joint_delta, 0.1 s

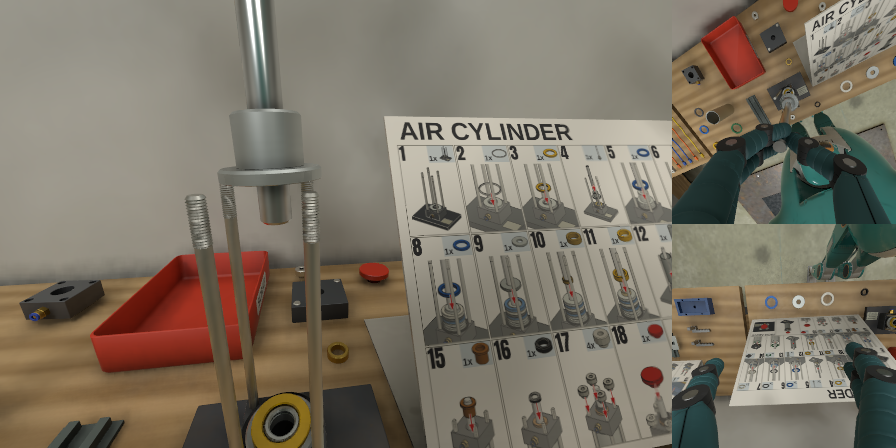R joints 17 143 -3 105 -37 85 102, 309 -393 356, 0 0 -100, 0 100 0, 126, tips 0 -75 146, 12 74 147, -12 74 147. L joints 136 41 -79 88 -49 102 -42, 332 -1 412, 1 6 -100, -51 -86 -6, 0, tips 0 10 144, 12 -1 144, -12 -11 147. Torso joints 487. Base. Head -9 17. Camera 201 -14 240, 94 -14 -30, -15 -99 0

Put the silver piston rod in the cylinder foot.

R500499499500500500500500 L497500500506498495503500t500481489i500500501m500528484 B500500500 E500500
